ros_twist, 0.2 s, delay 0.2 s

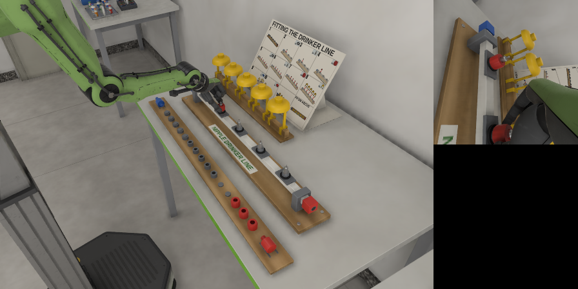R 586 -91 100, 31 -35 -89, 75 66 0, 11, tips 15 28 124, 15 65 125, 7 43 73, -10 40 64. Base. Camera -48 -939 786, 45 63 -63, 78 -62 -7

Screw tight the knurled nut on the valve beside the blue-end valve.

twist: {linear: {x: 0.000, y: 0.002, z: 0.001}, angular: {x: 0.30, y: 0.24, z: -0.34}}
gripper: {position: 0.000}
thumb: {thumb_x: 0.002, thumb_y: 0.005, thumb_z: -0.003}
index: {index_x: 0.000, index_y: -0.007, index_z: -0.002}
middle: {middle_x: 0.000, middle_y: 0.000, middle_z: -0.006}
ring: {ring_x: 0.000, ring_y: 0.000, ring_z: -0.006}
cmd_vel: {linear: {x: 0.000, y: 0.000}, angular: {z: 0.00}}
